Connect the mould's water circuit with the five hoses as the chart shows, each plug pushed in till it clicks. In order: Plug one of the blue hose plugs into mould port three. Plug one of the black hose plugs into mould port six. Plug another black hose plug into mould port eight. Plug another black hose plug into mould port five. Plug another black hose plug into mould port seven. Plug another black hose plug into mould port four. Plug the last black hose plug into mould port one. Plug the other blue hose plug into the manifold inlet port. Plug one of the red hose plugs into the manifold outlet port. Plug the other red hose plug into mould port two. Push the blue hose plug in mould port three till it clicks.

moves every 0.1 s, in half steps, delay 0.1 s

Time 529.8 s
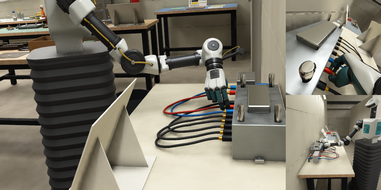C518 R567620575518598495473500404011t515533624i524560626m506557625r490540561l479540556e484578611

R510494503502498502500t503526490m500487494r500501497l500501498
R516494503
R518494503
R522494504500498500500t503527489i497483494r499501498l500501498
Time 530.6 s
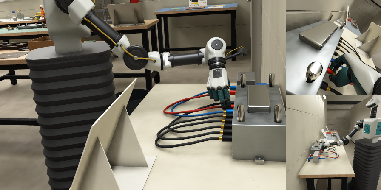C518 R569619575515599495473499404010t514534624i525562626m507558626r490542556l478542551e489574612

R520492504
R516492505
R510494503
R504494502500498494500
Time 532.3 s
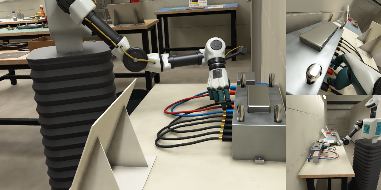C518 R569619574518598495473500404032t515523624i524570625m507570626r490541564l479540558e487576611

R492478503r500500502l500499501
R488460499
R482450479
R477456456498500498500
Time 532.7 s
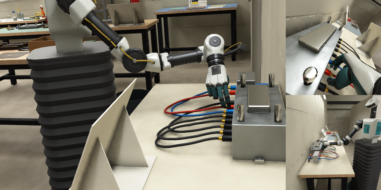C518 R567615574518598495473500404030t515524624i524569625m506569626r490540566l479539560e486577610

R480486445498498498500
R488518451
R496534470
R501532488500500498500
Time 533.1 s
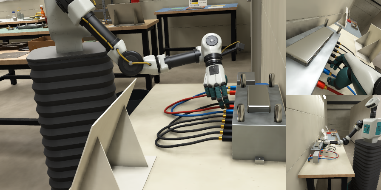C518 R564615563518598495474500403030t515524624i524569625m506569626r490540566l479539560e483578603

R502526500
R498518502
R498508502
hold
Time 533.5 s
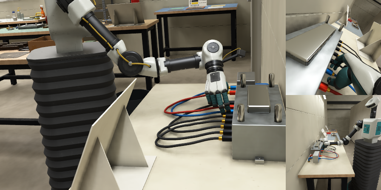C518 R565619563519598494474500403030t515524624i524569625m506569626r490540566l479539560e483579603

Rm500501500
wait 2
Rt500505500i500495500m500495500
hold
Rt500505500i500495500m500495500
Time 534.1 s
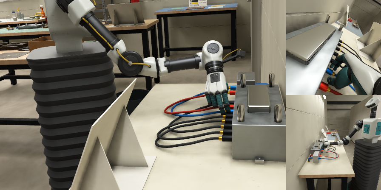C518 R565620563519598495474500403023t515527624i524566625m506565625r490540566l479539560e483579603

Rt500504500i500495500m500495500
Rt500504500i500495500m500495500
Rt500504500i500495500m500495500
Rt500499500i500499500m500495500
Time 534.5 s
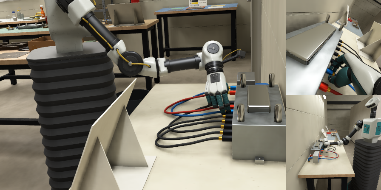C518 R565620563519598495474500403014t516530625i524561626m506559625r490540566l479539560e483579603

Rm500495500
Rt500507498i499496499m500498499
Rt501518494i498491497m499495496r500500497l500501498
Rt502527490i498487495m499491494l501500497
Rt503528489i498486495m499489494r500500497l501500497
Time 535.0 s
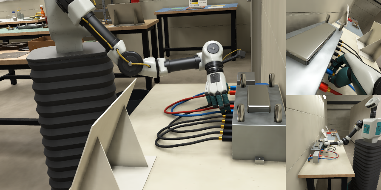C518 R565620563519598495474500403012t515532624i524560626m506557625r490540565l479539559e483579603

R498494502m499488494r500500497l501501497
R502494504i497486495r500500497l501500497
R506494504r500500497l500500498
R510494505500498502500r500500497l500500498
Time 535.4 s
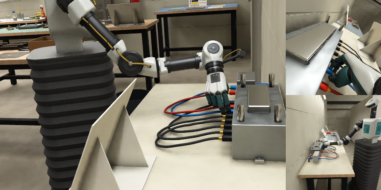C518 R565620563519598495474500404011t515533624i524560626m505557625r490540561l479539555e483578603

R514492505
R516492505r500501497l500501498
R518494505
R520494504500498498500
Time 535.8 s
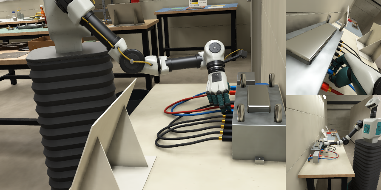C518 R566620563517598495474499403011t514533624i523561626m505557625r490541557l479540552e485577604

R520492504t504526490r499501499l500501499
R520492504
R516494505
R506494504i498484494r500501499l500501499
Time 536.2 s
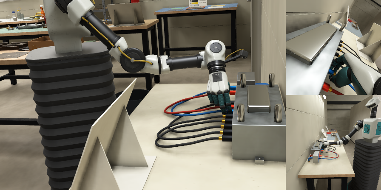C518 R566620563516598495474499403010t512534623i523561626m505558625r490542557l478541552e486576604

R500494502500500496500
R494496500500500496500
R494496500500500496500
R494496500
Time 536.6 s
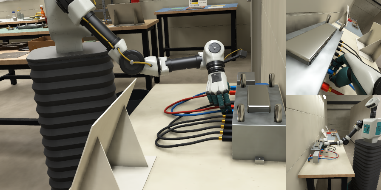C518 R566620563519598495474500403011t514534624i524561626m505558625r490542556l478542551e483578603

hold
hold
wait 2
R492496501
R488496501
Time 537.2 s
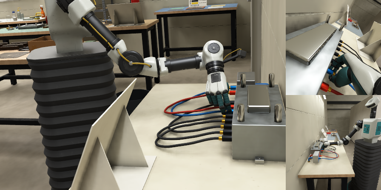C518 R566620563519598495474500403011t514533624i525561626m505557625r490542556l478542551e483578603

R486496499
R484498499498502500500
R482498499
R482498499500502500500
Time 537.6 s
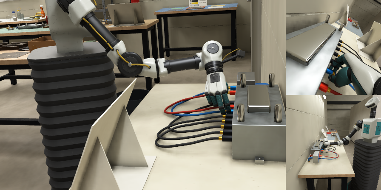C518 R565620563520598494474500404011t516533624i525560626m505557625r490542556l478542551e481579603

hold
hold
hold
R496496502
R504494504498500504500
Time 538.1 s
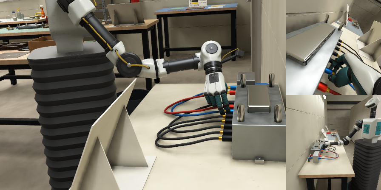C518 R564620562521598495474500404011t516532624i525560625m505557625r490542556l478542551e481580602

R510492505500498504500
R514492505
R518492505500498500500
R523492506500498500500
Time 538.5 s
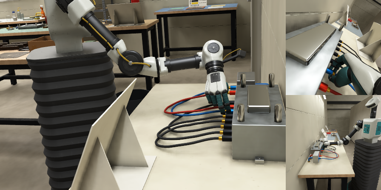C518 R565620563518598495474500403010t514533624i524560626m505557625r490542556l478542551e484577603

R525492506
R525492506
R523492506500496498500
R519492507
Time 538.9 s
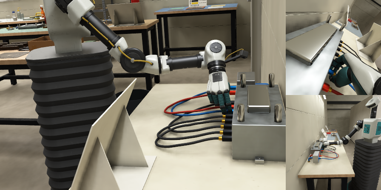C518 R566620563516599495474499404010t512534624i524561626m505558625r490542556l478542551e486576604

R510492503500498496500
R502492502500500494500
R498494500500500494500
R494494500500500496500
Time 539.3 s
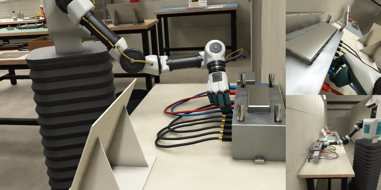C518 R566620563518598495474499403010t513534624i524561626m505558625r490542556l478542551e484577604

R494494500
hold
hold
hold
hold
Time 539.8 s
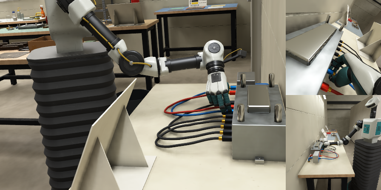C518 R566620563519598495474500403010t514533624i525561626m505557625r490542556l478542551e483578603

Rt504523491i497487495m500489495r500500501l500499501
Rt503510497i498496498m501499498r500500503l501498502
Rt502495500i500506500m501510500r500498508l501499505
Rt501489500i500510499m501514500l501498505
Rt501488501i500511500m500514501r500499503
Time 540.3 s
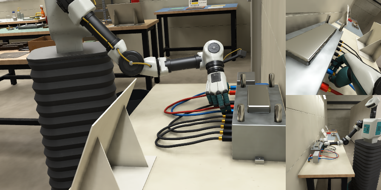C518 R566619563519598495474500403017t515531624i524564625m506562625r490541561l479540554e483578603

Ri500506500m500507500r500500502l500500502
Rt500497500r500500502l500500502
Rt500501500
R494490502m500502501r500500502l500500502
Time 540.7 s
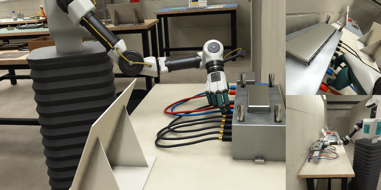C518 R565619563519598494474500403035t515521624i524572625m506571625r490540565l478539558e483578603

R490474505t500501500
R480454505
R467436511m500499500
R449428510500498500500
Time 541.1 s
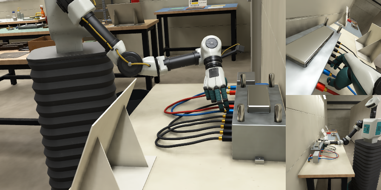C518 R562612563519598495474500403034t515522624i524572625m506572625r490540566l478540559e481580602

R432424503500494500500
R421432486500486500500
R419442468500478500500
R427452457500476500500
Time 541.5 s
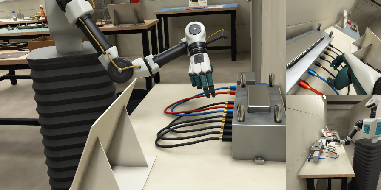C518 R548599561520598496482500402034t515522624i524572625m506571625r490540566l478540559e469584592

R437460457500476500500
R449468464500478502500
R460474471500482502500
R468478478500486502500
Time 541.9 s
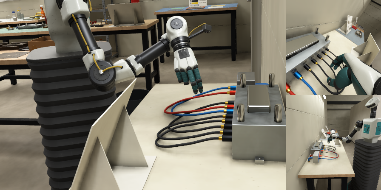C518 R537593553520598499497500400034t515522624i524572625m506571625r490540566l478540559e456580572

R473480482500488500500
R481486489500492500500
hold
R498496500
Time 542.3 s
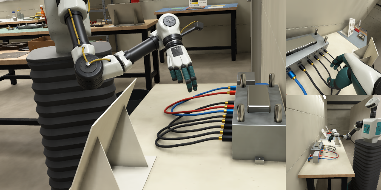C518 R533591550520598500503500400034t515522624i524572625m506571625r490540566l478540559e449573560

hold
R502496502
hold
hold
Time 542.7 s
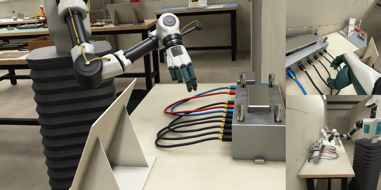C518 R533590550520598501503500400034t515522624i524572625m506571625r490540566l478540559e449573559

hold
hold
hold
hold
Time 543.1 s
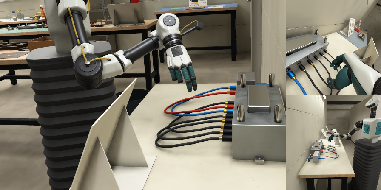C518 R533590550520598501503500400034t515522624i524572625m506571625r490540566l478540559e449573559

hold
hold
hold
hold
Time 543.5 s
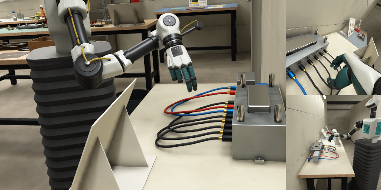C518 R534590550520598501503500400034t515522624i524572625m506571625r490540566l478540559e449573559

done
